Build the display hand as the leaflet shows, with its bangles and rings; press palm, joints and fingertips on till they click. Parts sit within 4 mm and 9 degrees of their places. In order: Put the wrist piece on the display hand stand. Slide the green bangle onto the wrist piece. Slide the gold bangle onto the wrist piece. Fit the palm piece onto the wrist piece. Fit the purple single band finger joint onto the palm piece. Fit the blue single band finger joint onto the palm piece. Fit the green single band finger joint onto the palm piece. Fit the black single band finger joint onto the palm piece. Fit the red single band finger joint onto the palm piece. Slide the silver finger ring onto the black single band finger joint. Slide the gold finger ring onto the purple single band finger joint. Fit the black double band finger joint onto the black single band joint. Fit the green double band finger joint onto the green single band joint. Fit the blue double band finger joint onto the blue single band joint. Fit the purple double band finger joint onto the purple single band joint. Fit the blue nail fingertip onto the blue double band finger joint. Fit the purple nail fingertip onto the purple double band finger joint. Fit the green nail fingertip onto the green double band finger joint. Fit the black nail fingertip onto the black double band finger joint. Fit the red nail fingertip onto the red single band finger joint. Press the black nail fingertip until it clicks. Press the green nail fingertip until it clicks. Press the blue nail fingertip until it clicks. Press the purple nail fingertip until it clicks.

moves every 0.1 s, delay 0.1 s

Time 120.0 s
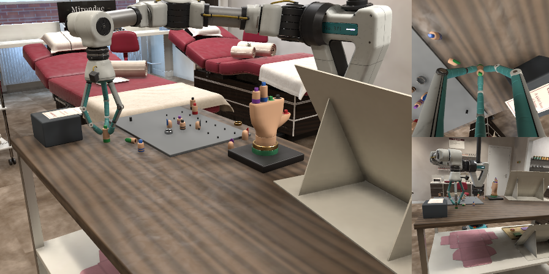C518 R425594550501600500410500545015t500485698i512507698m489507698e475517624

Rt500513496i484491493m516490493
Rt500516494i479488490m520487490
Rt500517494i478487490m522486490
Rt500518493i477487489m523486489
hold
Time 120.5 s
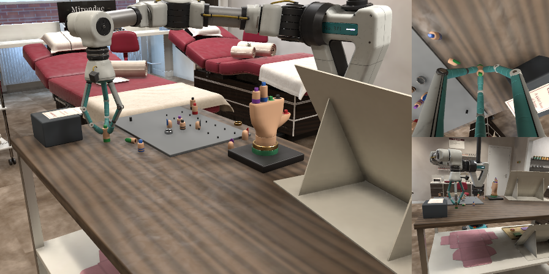C518 R425594550501600500410500545013t500486698i511506698m489507698e475517624

hold
Rt500517494
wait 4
R502495500
R502490500
R502482499
R502475499
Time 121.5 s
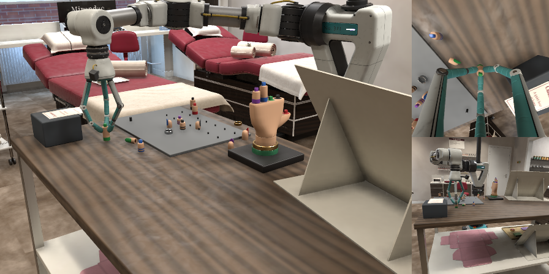C518 R425591550501600500410500545013t500487697i511507698m490507698e475516624

R501468500
R501465501
R503463501500497500500
R505462501500494500500
R506454500500491501500
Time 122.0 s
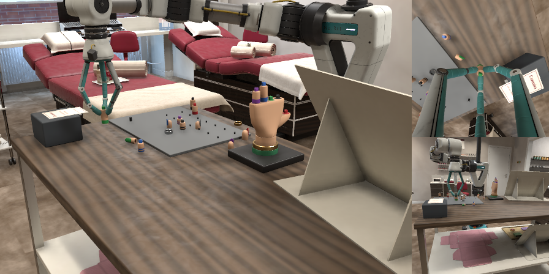C518 R426576550501600500409500542013t500487697i511507698m490507698e475510624

R509447498501489501500
R516442495501488500500
R524443492501487500500
R534450490500487500500
R543458488500486500500e506481502
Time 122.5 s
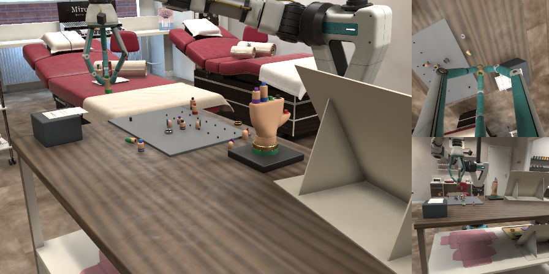C518 R433553548500600500403500524013t500487697i511507698m490507698e478500623

R550468485500487500500
R554475482500487500500
R557483481500487500500
R558488482500486500500
R559492482500487500500
